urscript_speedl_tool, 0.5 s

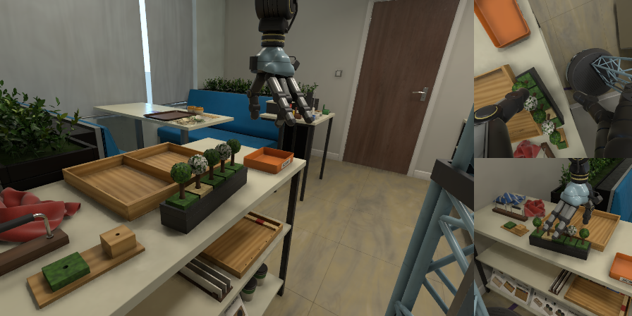R 89 114 679, 1 100 0, 53 0 -85, 83, tips 0 -58 176, 30 125 157, 0 49 178, -30 125 157. Camera 364, 1 34 94, 100 -4 0

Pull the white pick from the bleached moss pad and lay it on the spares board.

speedl(in_tool([-0.223, -0.015, -0.003, -0.01, -0.01, -0.68]), a=5)
rq_move(135)
set_thumb([0.000, 0.007, 0.000])
set_index([0.000, -0.002, -0.001])
set_middle([0.000, -0.008, -0.001])
set_ring([0.000, -0.002, -0.001])
